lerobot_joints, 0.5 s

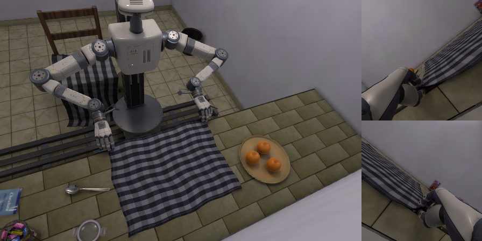R joints 60 74 -70 121 10 -48 78, 601 -315 7, 57 0 -82, 82 0 57, 0, tips 15 47 120, 23 57 124, 4 58 124, -12 54 121, -28 56 109. L joints 67 60 -78 124 6 -63 81, 604 220 7, 58 0 -82, -82 1 -58, 0, tips 15 -49 120, 20 -59 125, 4 -58 124, -13 -54 121, -28 -57 109. Torso joints 537. Camera 1170 -318 1044, -48 33 -82, 40 91 13
{"right_j1.pos": 59.7, "right_j2.pos": 73.9, "right_j3.pos": -69.8, "right_j4.pos": 121.4, "right_j5.pos": 9.7, "right_j6.pos": -48.0, "right_j7.pos": 78.0, "right_grip.pos": 0, "right_thumb_x.pos": 14.6, "right_thumb_y.pos": 47.2, "right_thumb_z.pos": 120.0, "right_index_x.pos": 23.3, "right_index_y.pos": 56.9, "right_index_z.pos": 124.5, "right_middle_x.pos": 4.2, "right_middle_y.pos": 58.5, "right_middle_z.pos": 123.8, "right_ring_x.pos": -12.3, "right_ring_y.pos": 54.3, "right_ring_z.pos": 121.4, "right_little_x.pos": -27.6, "right_little_y.pos": 56.3, "right_little_z.pos": 108.9, "left_j1.pos": 67.1, "left_j2.pos": 60.4, "left_j3.pos": -77.9, "left_j4.pos": 124.0, "left_j5.pos": 6.1, "left_j6.pos": -63.4, "left_j7.pos": 80.9, "left_grip.pos": 0, "left_thumb_x.pos": 15.2, "left_thumb_y.pos": -48.5, "left_thumb_z.pos": 120.2, "left_index_x.pos": 19.7, "left_index_y.pos": -59.1, "left_index_z.pos": 125.0, "left_middle_x.pos": 3.8, "left_middle_y.pos": -57.9, "left_middle_z.pos": 124.2, "left_ring_x.pos": -12.5, "left_ring_y.pos": -54.3, "left_ring_z.pos": 121.1, "left_little_x.pos": -27.8, "left_little_y.pos": -56.6, "left_little_z.pos": 109.4, "t1.pos": 537.3}

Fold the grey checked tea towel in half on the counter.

{"right_j1.pos": 68.6, "right_j2.pos": 74.9, "right_j3.pos": -67.7, "right_j4.pos": 123.3, "right_j5.pos": 31.0, "right_j6.pos": -54.6, "right_j7.pos": 64.3, "right_grip.pos": 0, "right_thumb_x.pos": 18.5, "right_thumb_y.pos": 68.9, "right_thumb_z.pos": 108.6, "right_index_x.pos": 20.4, "right_index_y.pos": 40.0, "right_index_z.pos": 117.6, "right_middle_x.pos": 4.6, "right_middle_y.pos": 50.0, "right_middle_z.pos": 121.2, "right_ring_x.pos": -12.3, "right_ring_y.pos": 53.4, "right_ring_z.pos": 121.4, "right_little_x.pos": -27.6, "right_little_y.pos": 55.3, "right_little_z.pos": 108.9, "left_j1.pos": 74.7, "left_j2.pos": 61.2, "left_j3.pos": -74.5, "left_j4.pos": 126.0, "left_j5.pos": 24.6, "left_j6.pos": -68.5, "left_j7.pos": 72.5, "left_grip.pos": 0, "left_thumb_x.pos": 19.3, "left_thumb_y.pos": -70.6, "left_thumb_z.pos": 108.2, "left_index_x.pos": 19.6, "left_index_y.pos": -41.9, "left_index_z.pos": 117.8, "left_middle_x.pos": 4.3, "left_middle_y.pos": -50.3, "left_middle_z.pos": 121.1, "left_ring_x.pos": -12.5, "left_ring_y.pos": -54.2, "left_ring_z.pos": 121.2, "left_little_x.pos": -27.7, "left_little_y.pos": -56.1, "left_little_z.pos": 109.4, "t1.pos": 537.2}
